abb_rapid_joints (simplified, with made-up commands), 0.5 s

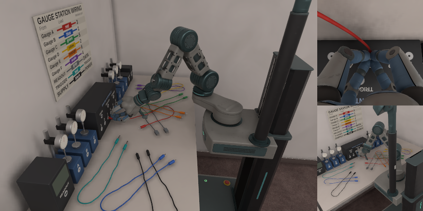R joints 41 -78 26 132 30 -21 -9, 640 33 920, 80 1 -60, 42 71 57, 5, tips 0 -12 157, 13 0 157, 0 11 156, -11 0 156. Torso joints 588. Base. Camera 288 956 1566, 11 -85 -52, -99 -13 0
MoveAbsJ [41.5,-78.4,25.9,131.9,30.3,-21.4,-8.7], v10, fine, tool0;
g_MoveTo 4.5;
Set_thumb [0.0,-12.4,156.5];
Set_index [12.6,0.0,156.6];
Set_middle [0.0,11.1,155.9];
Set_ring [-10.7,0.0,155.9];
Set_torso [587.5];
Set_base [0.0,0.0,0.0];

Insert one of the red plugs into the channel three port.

MoveAbsJ [41.3,-76.4,27.8,129.2,29.6,-22.5,-10.3], v30, fine, tool0;
g_MoveTo 0.0;
Set_thumb [0.0,-3.7,152.6];
Set_index [-2.0,0.0,149.5];
Set_middle [0.0,0.0,149.6];
Set_ring [1.4,0.0,149.4];
Set_base [0.2,0.0,0.0];
